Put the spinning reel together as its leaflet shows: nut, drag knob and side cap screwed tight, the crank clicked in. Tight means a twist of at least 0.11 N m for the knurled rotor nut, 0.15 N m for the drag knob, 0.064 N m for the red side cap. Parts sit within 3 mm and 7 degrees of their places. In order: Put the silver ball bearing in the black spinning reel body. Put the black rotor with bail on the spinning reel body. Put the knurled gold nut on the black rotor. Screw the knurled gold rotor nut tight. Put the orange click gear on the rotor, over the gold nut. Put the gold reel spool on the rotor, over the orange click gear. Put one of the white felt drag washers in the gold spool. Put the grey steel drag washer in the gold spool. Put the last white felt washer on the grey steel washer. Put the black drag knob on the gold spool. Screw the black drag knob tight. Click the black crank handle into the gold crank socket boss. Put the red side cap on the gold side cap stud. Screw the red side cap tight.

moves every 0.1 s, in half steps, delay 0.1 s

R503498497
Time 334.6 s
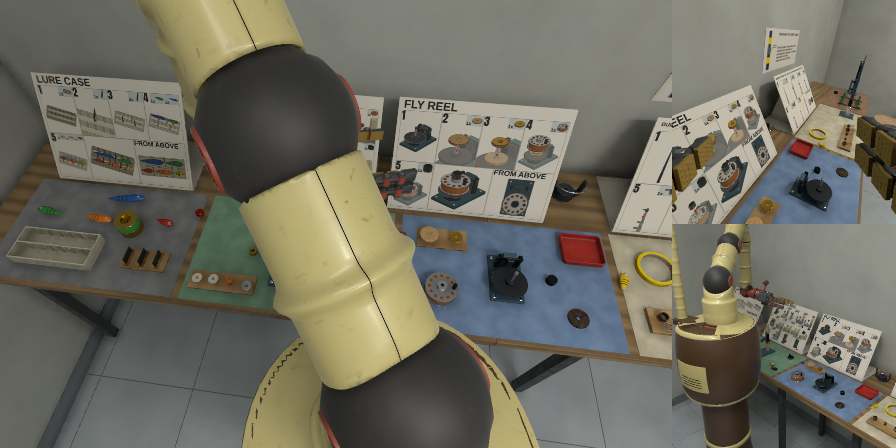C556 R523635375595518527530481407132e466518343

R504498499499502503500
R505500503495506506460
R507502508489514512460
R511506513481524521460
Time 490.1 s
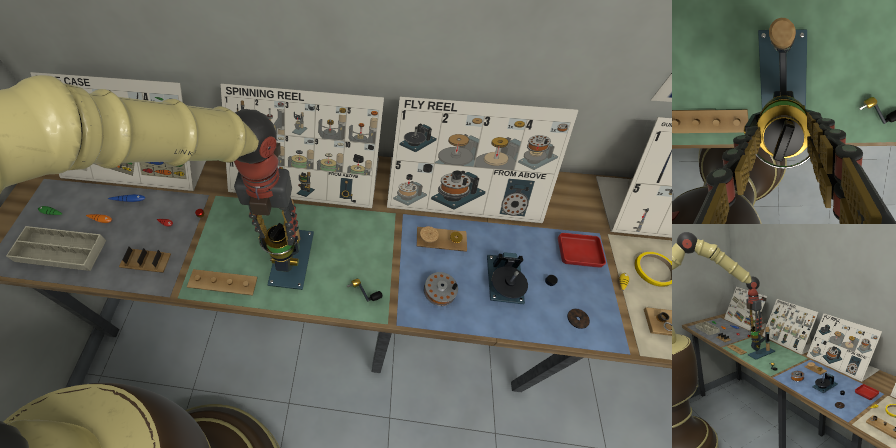C556 R462681366500600500600500499047e413551295

R497496499499388498500
R497496497500388500500
R499496496500388500500
R499498496500388500500
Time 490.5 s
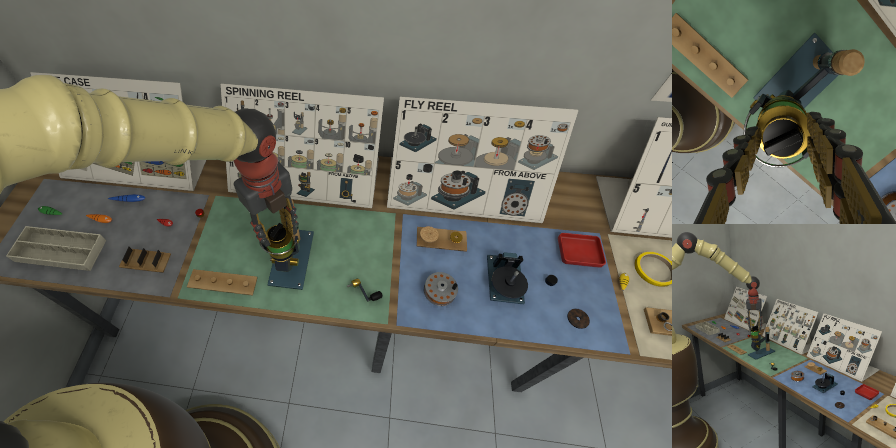C556 R462681366500600500570500572047e412551295

R499496498499388498500
R499496498499388498500
R497496499500388500500
R497496499500388500500
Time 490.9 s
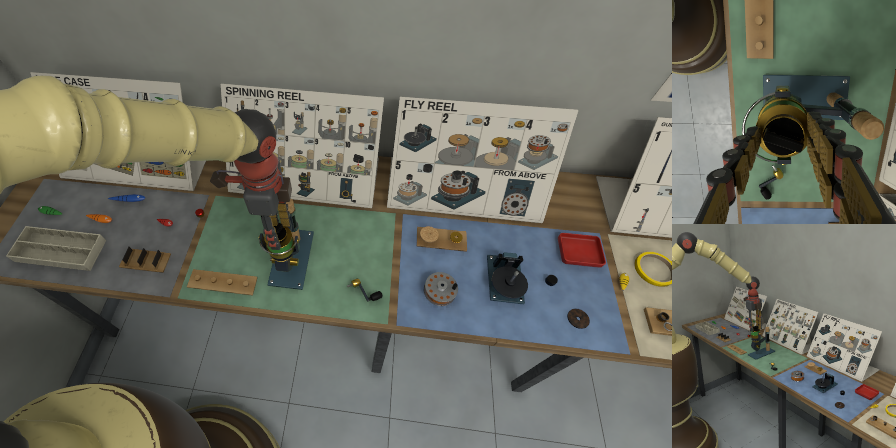C556 R463681366500600500496500600047e412551295

R499496498500388500500
R499496498499388498500
R499496498499388498500
R497496499499388498500
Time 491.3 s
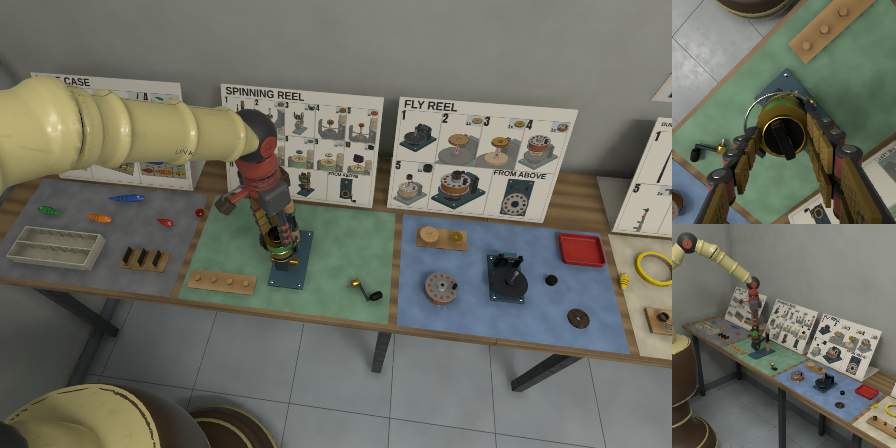C556 R463681366500600500424500565047e413551295

R499496496500388500500
R499496496500388500500
R499496498500388500500
R497496499499388498500
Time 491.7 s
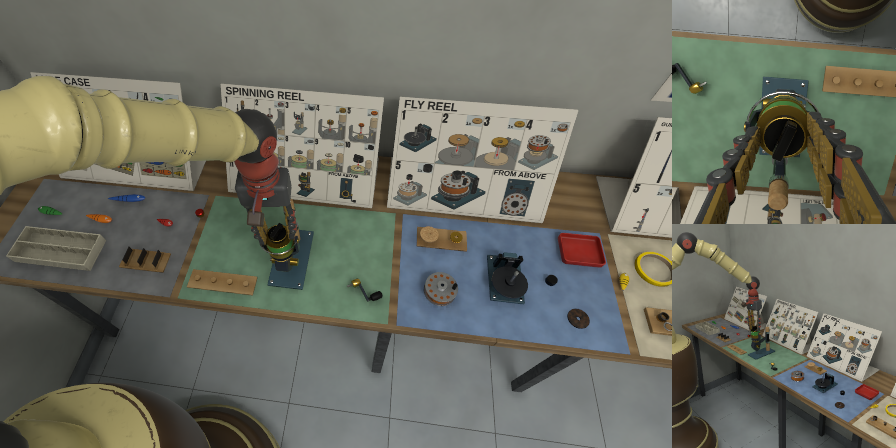C556 R462681366499600500401499490047e413551295

R497498499499388498500
R499496498500388500500
R499496498500388500500
R499496498500388500500
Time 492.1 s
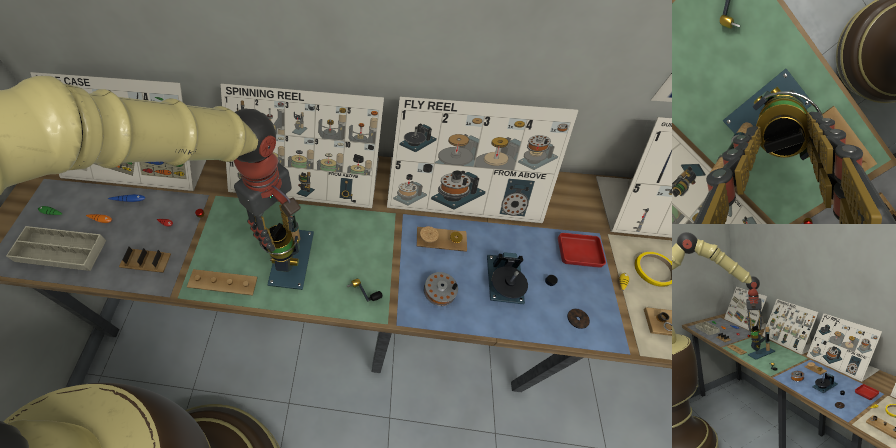C556 R462681366500600500439500420047e413551295

R497498497500388500485
R497496499502388499500
R499496498502394499500
R499496496499422498500
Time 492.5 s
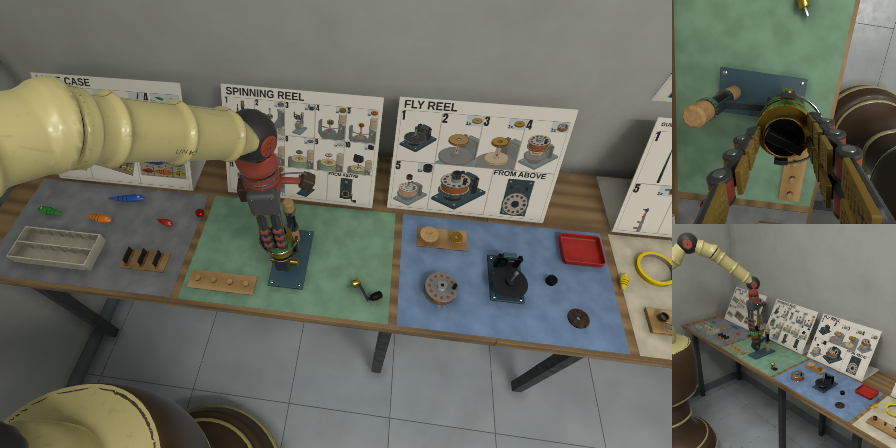C556 R462681366499600500516500401047e413551295

R499498496499454498500
R497496499500480500500
hold
Re504494507
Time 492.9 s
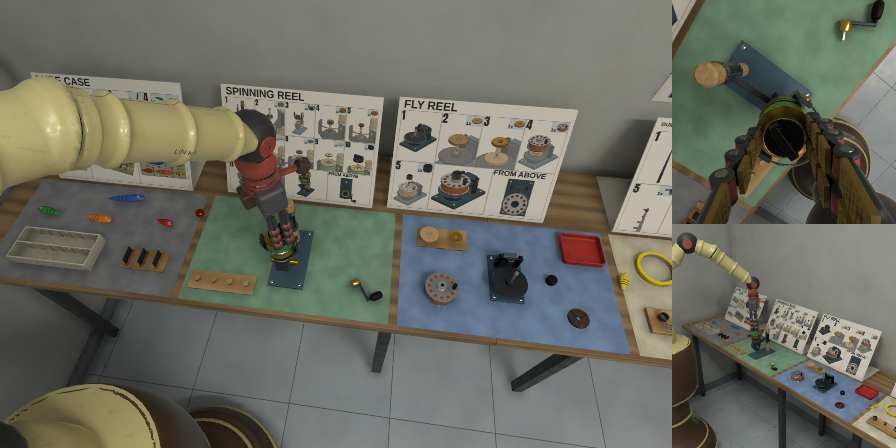C556 R462681366500600500554500416042e412551295

hold
hold
R499496498500500500492
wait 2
R499496498502512499500
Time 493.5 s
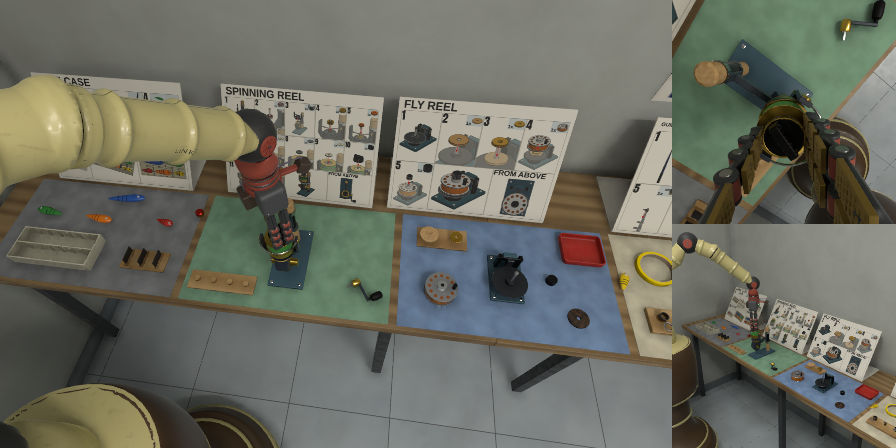C556 R462681366500600500554500416040e413551296

R499496498502528499500
R499496498500562500500
R499496498502594499500
R499496498502610499500
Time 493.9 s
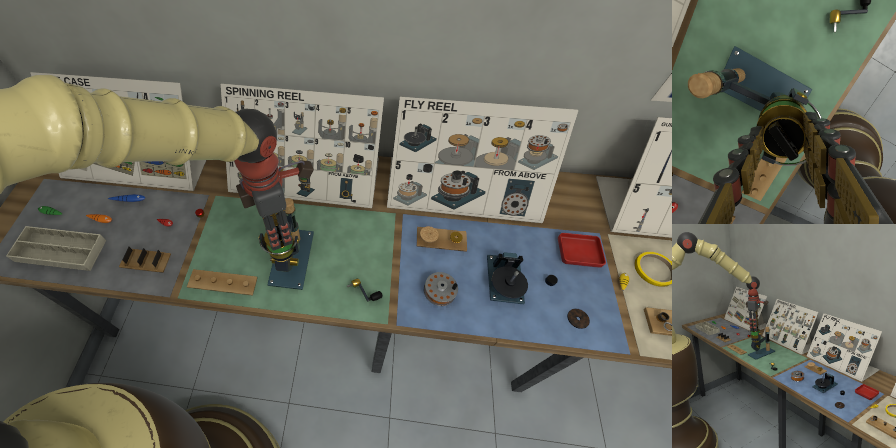C556 R462681366500600500533500406040e413551296

R499496498502612499500
R499496498502612499500
R499496498502612499500
R499496498502612499500
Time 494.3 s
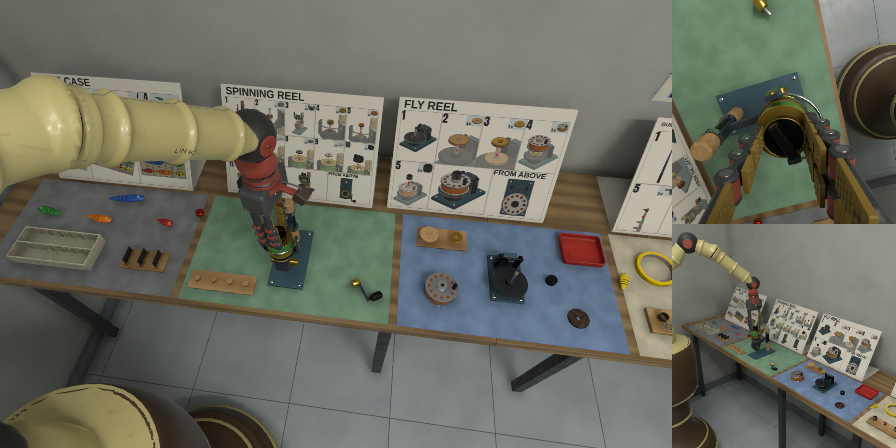C556 R462681366500600500455500411040e413551296

R499496498502612499500
R499496498502612499500
R500496500502612499500
R500496500502612499500
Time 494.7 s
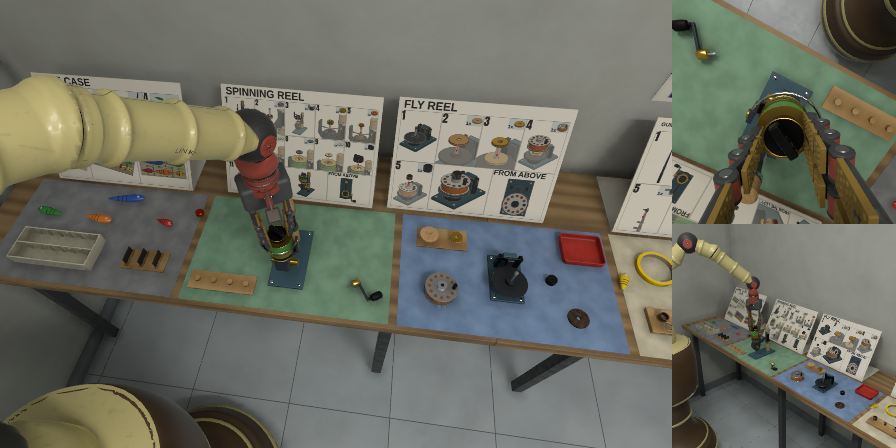C556 R462681366500600499404499471040e413551296

R500496500502614499500
R500498500502614499500
R500498500502612499500
R500498500502612499500
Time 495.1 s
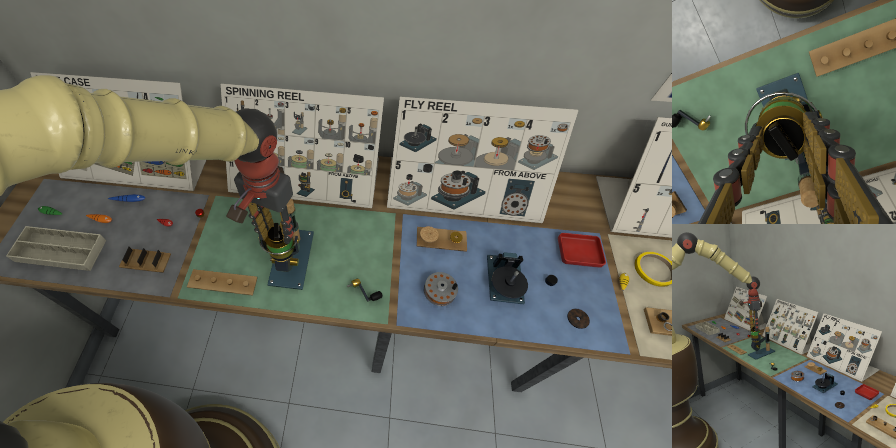C556 R462681366499600499414500551039e413551296

R500498500502612499500
R499498498502612499500
R499498498502612499500
R499498498502612499500
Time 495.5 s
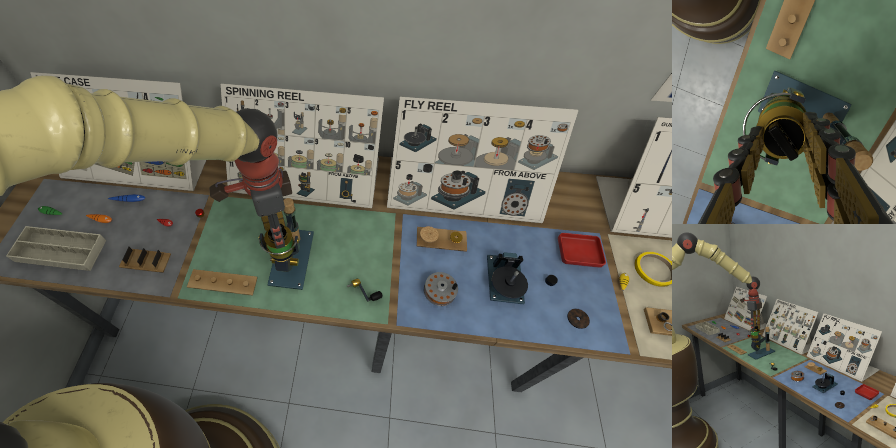C556 R462681366499600499477500597039e413551296

R499498498502612499500
R499498498502614499500
R499498498501614497500
R499498498501612497500
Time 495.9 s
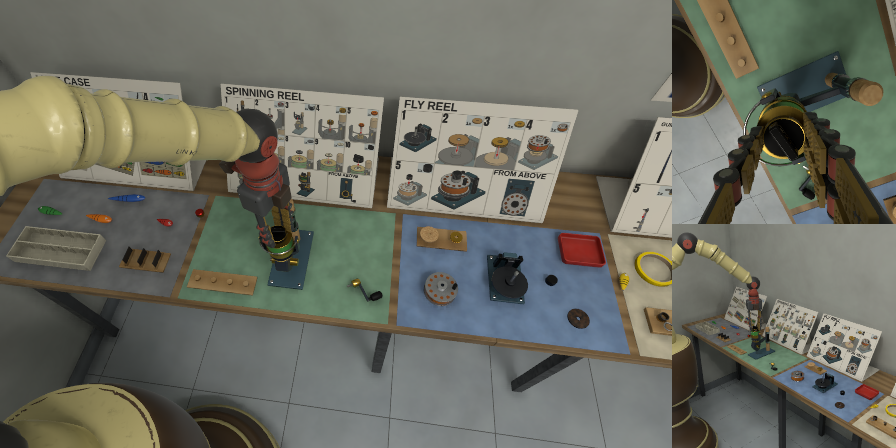C556 R462681366499600500556501583039e413551296

R499498498502612499515
R499498498502612499508
R499498498502606499500
R499496498500578500500
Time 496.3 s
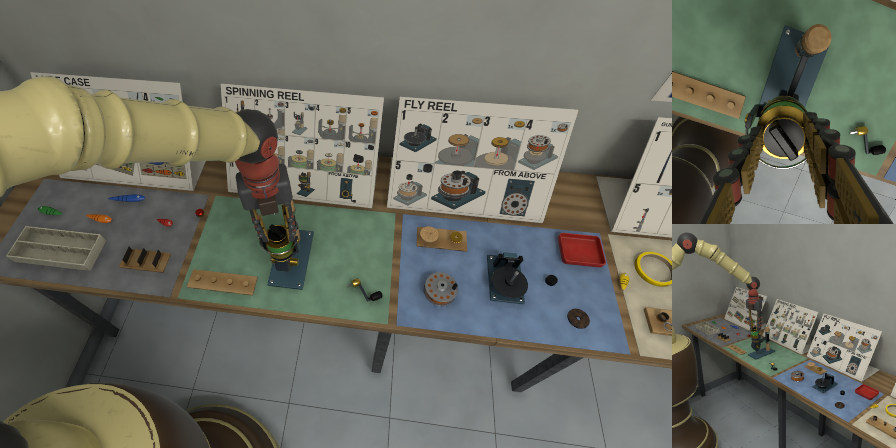C556 R462681366499600500599501516039e413551295

R499492496499544498500
R497490497499508498500
R497492497502478499500
R499494498500440500500
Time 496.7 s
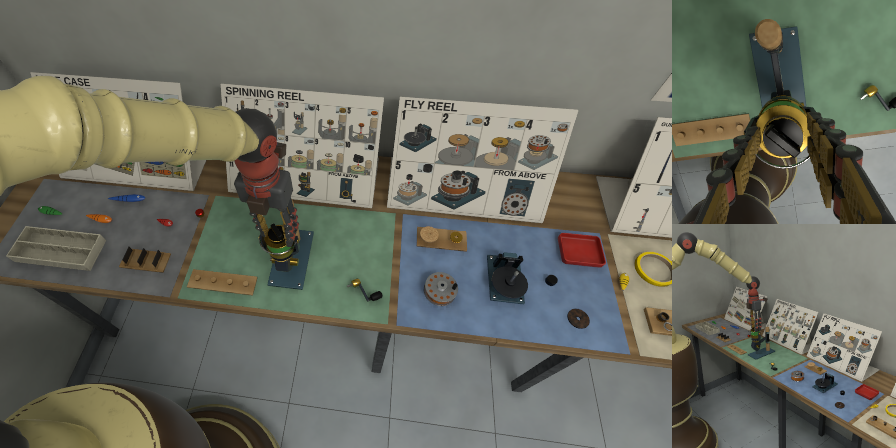C556 R463681366500600500598500480048e412551295

R499496498500408500500
R497496499500390500500
R497496499500388500500
R499496496499388498500
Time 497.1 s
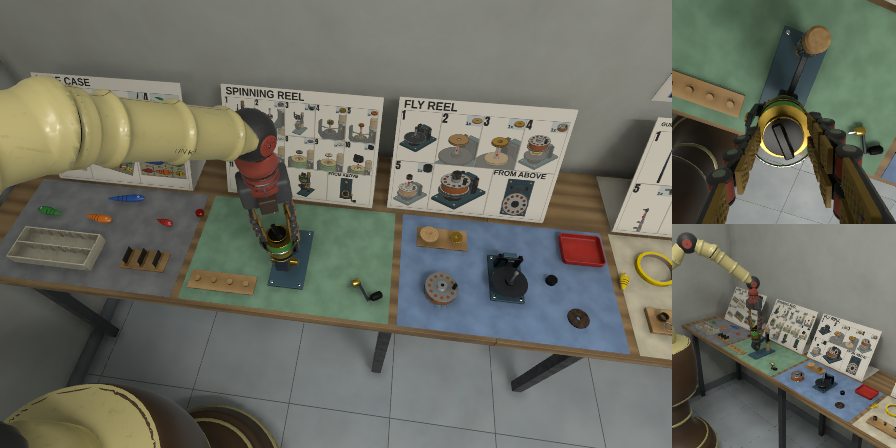C556 R462681366499600500593500537048e412551295

R499496496499388498500
R499496496500388500500
R499496498500388500500
R499498498500388500500
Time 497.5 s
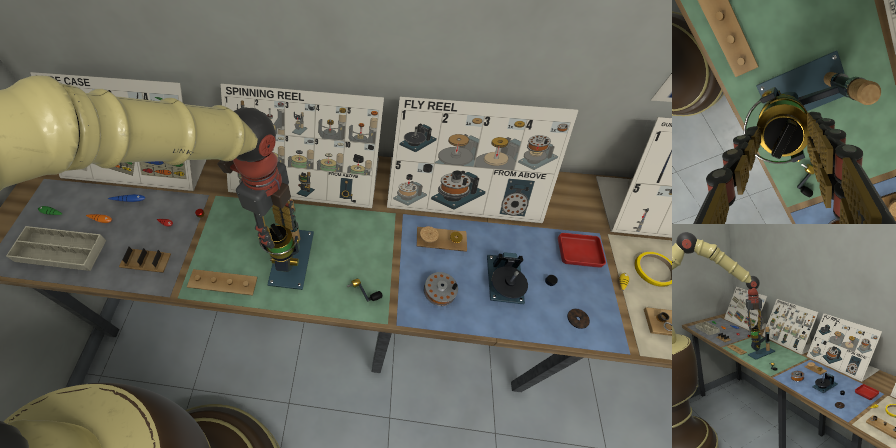C556 R462680366500600500537500593048e412551295

R497498499499388498500
R497496499499388498500
R497496497500388500500
R499496496500388500500
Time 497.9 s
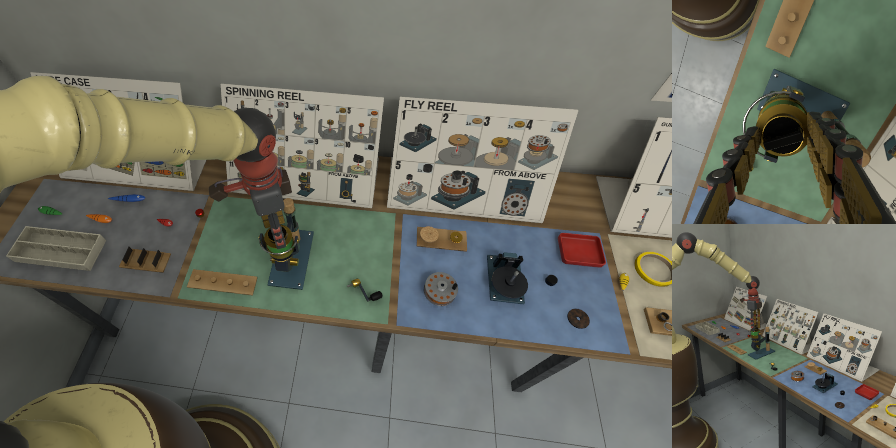C556 R462681366500600500457500590048e412551295

R499498498500388500500
R499496498499388498500
R499498498499388498500
R499496496499388498500
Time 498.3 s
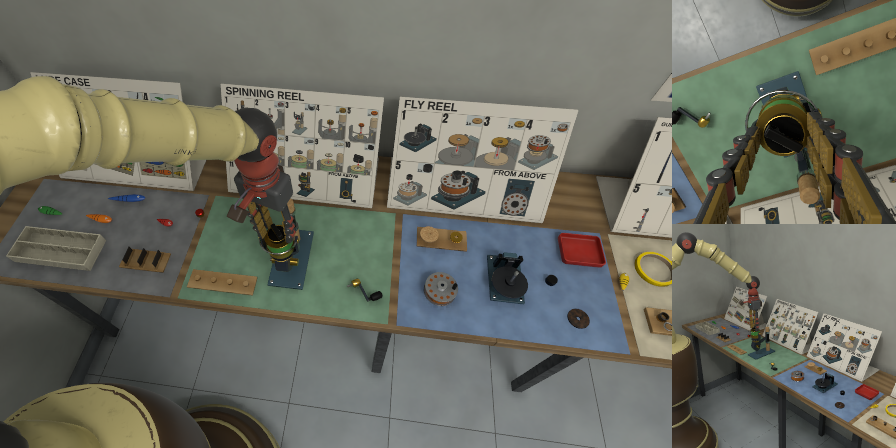C556 R463681366500600500405500531048e412551295

R497496497500388500500
R497496499500388500500
R499498498500388500500
R499498498499388498500
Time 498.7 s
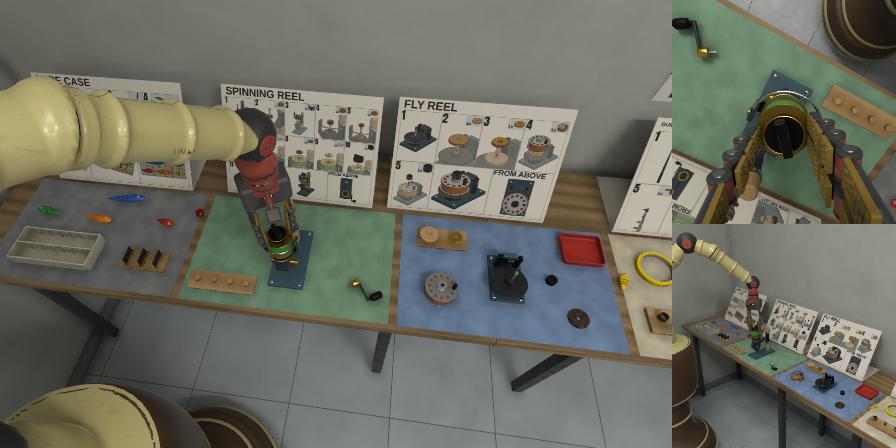C556 R462680366499600500412500452048e412551295

R499496496499388498500
R497496497499388498500
R497496497500388500485
R497496499500388500500
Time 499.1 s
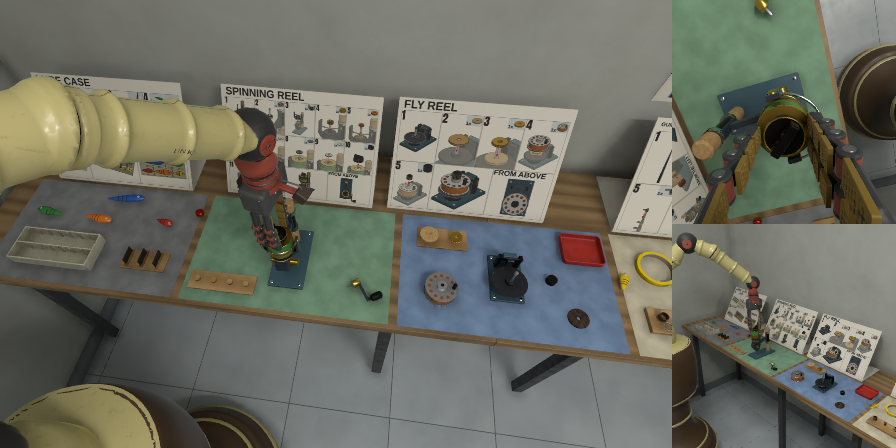C556 R463681366500600500475500403048e412551295

R499496498500394500500
R499496498500422500500
R499496498500454500500
R499496498500480500500
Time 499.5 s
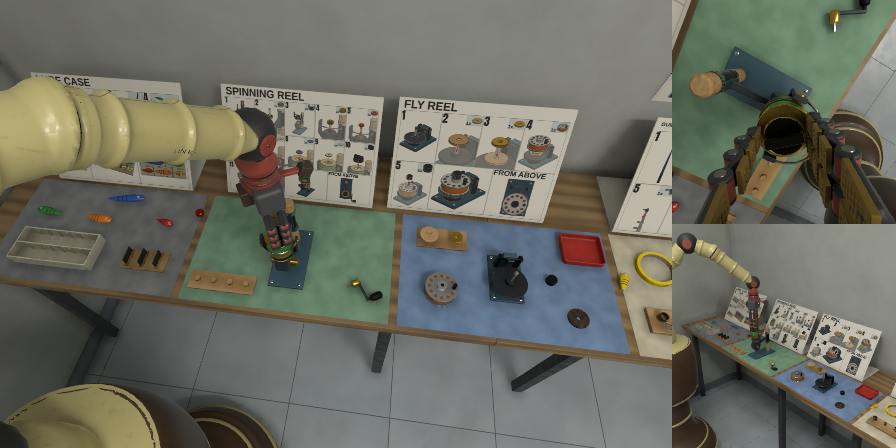C556 R463681366500600500545500411044e412551295

Re504492507
hold
hold
R499496498502500499490
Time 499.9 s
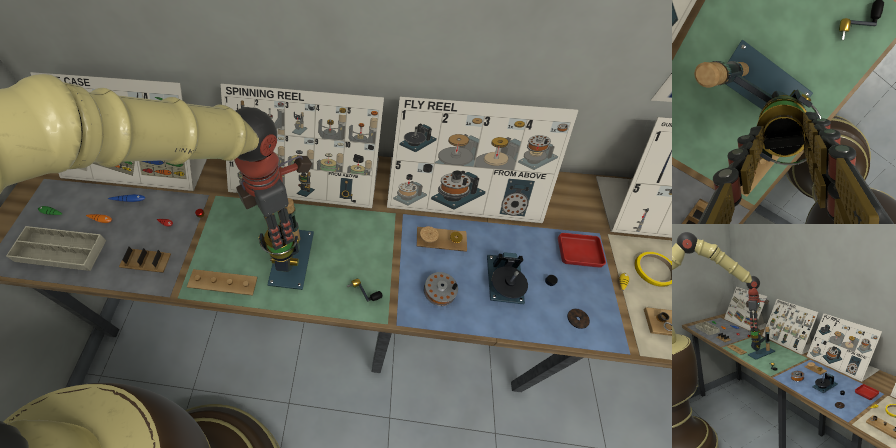C556 R463681366499600500553500415040e413551295

hold
hold
R497496499500512500500
R497496499500528500500
R497496497502562499500
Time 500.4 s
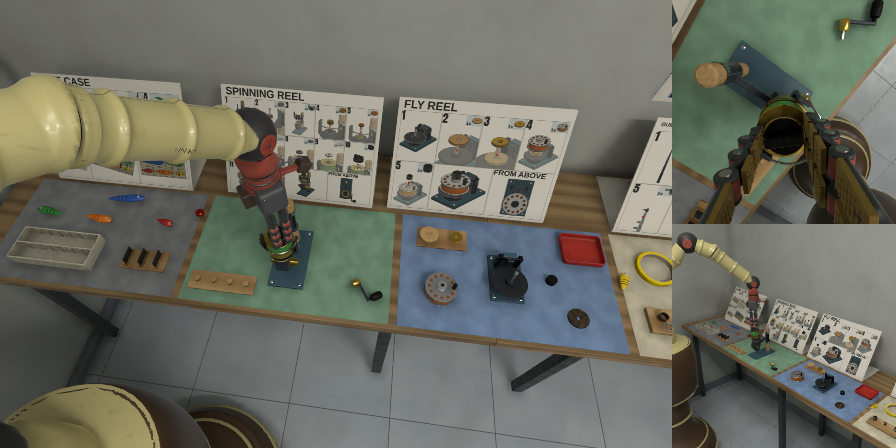C556 R463681366500600500550500414040e413551295

R497496497502594499500
R497496499500608500500
R497496499501612502500
R497496499503612501500
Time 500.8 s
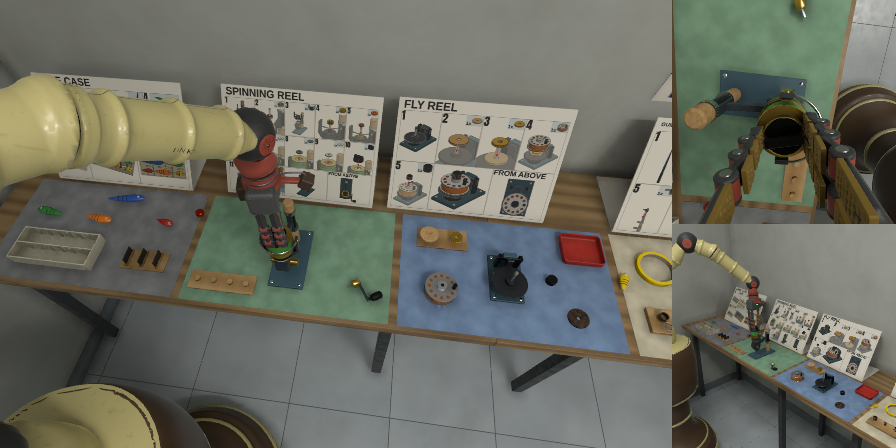C556 R463681366500600500494500400040e412551295

R497496499503612501500
R497496499502612499500
R497496499502612499500
R497496499502612499500
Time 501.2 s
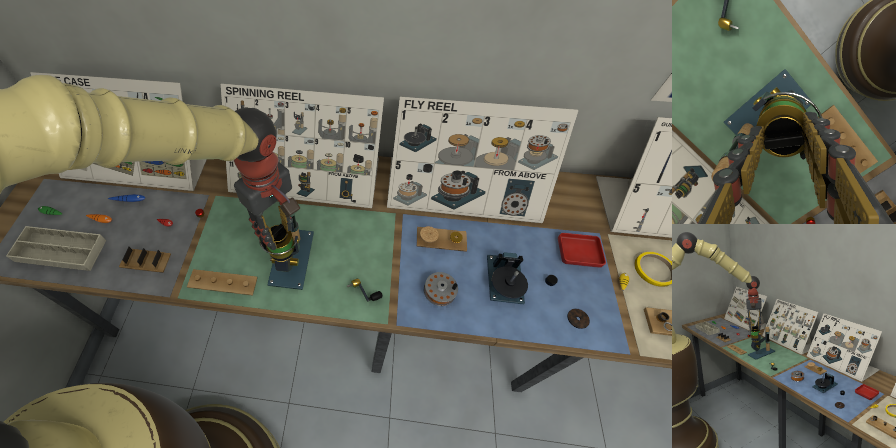C556 R462681366500600500423500436040e412551295

R497498499502614499500
R500498500502614499500
R500498500502612499500
R500498500502612499500
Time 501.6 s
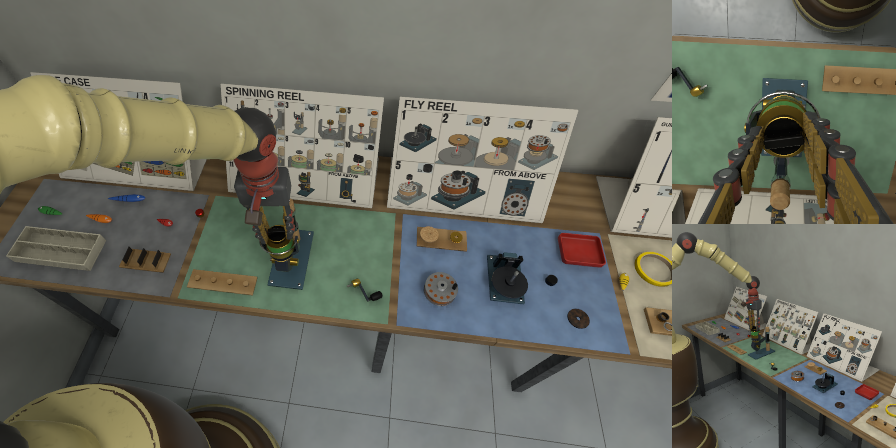C556 R462681366500600499401500513040e412551295

R500498500502612499500
R500498500502612499500
R500498500502612499500
R500498500502612499500
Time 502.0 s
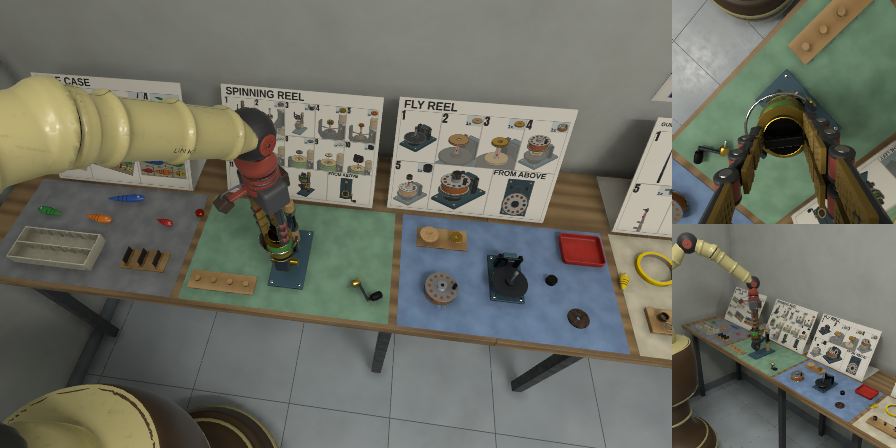C556 R462681366499600499441500581040e412551296

R499498498502612499500
R499498498502612499500
R499498498502614499500
R499498498502614499500
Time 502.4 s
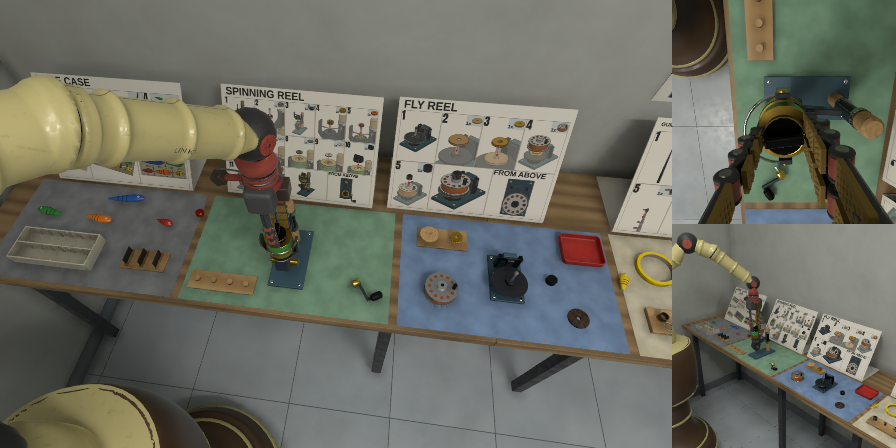C556 R462681366499600499518501598040e413551295

R499498498502612499500
R499498498502612499500
R499498498502612499515
R499498498502612499508
